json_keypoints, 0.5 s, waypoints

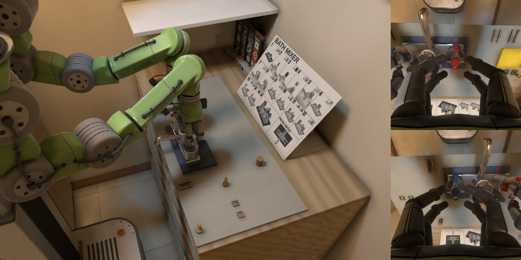R 486 -22 160, 0 0 -100, 0 100 0, 34, tips 18 -25 146, 18 24 147, -18 24 147, -18 -24 147. L 487 129 160, 0 0 -100, 0 100 0, 34, tips 18 25 147, 18 -25 147, -18 -25 147, -18 25 147. Base. Camera 280 -682 896, 22 66 -72, 95 -32 0
{"right": {"points": [486.9, -21.3, 279.9, 486.4, -48.6, 160.0, 486.3, 5.4, 159.9], "thumb": [18.4, -25.5, 146.5], "index": [18.4, 24.5, 146.8], "middle": [-18.4, 24.5, 146.8], "ring": [-18.4, -24.5, 146.8]}, "left": {"points": [487.3, 128.4, 280.2, 486.8, 155.9, 160.2, 486.7, 101.4, 160.1], "thumb": [18.4, 25.5, 146.6], "index": [18.4, -25.0, 146.8], "middle": [-18.4, -25.0, 146.8], "ring": [-18.4, 24.9, 146.8]}, "base": [0.0, 0.0, 0.000]}

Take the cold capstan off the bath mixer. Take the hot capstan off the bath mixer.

{"right": {"points": [487.4, -21.3, 256.8, 487.4, -48.7, 136.9, 486.6, 5.5, 136.8], "thumb": [18.4, -24.8, 145.9], "index": [18.4, 24.8, 146.9], "middle": [-18.4, 24.8, 146.9], "ring": [-18.4, -24.8, 146.9]}, "left": {"points": [487.5, 127.4, 257.1, 486.9, 154.9, 137.1, 487.4, 100.3, 137.1], "thumb": [18.4, 25.4, 146.6], "index": [18.4, -25.4, 146.9], "middle": [-18.4, -25.4, 146.9], "ring": [-18.4, 25.3, 147.0]}, "base": [0.0, 0.1, 0.000]}
